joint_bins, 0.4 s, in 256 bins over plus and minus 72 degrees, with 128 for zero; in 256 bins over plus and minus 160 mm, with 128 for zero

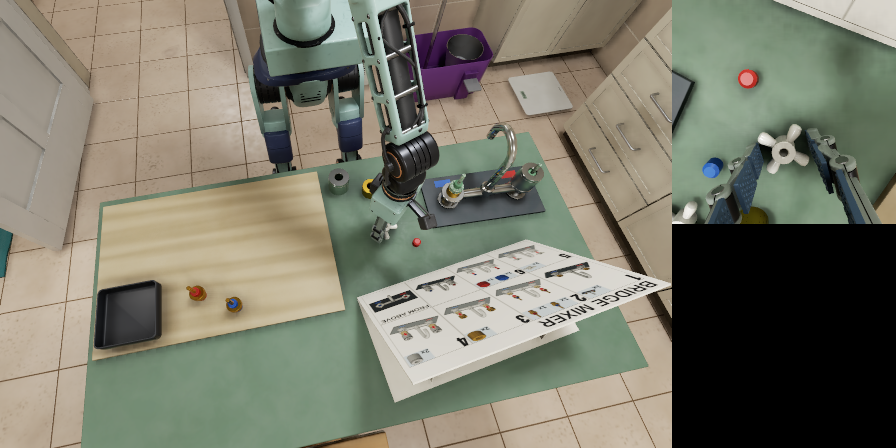R joints -4 43 9 102 -11 36 -22, 521 95 903, 0 0 -100, 67 -75 0, 52. Torso joints 430. Base. Camera 804 -84 1639, -39 8 -92, 20 98 1

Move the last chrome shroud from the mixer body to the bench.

129 125 129 129 129 130 128 96 128 128 128 128
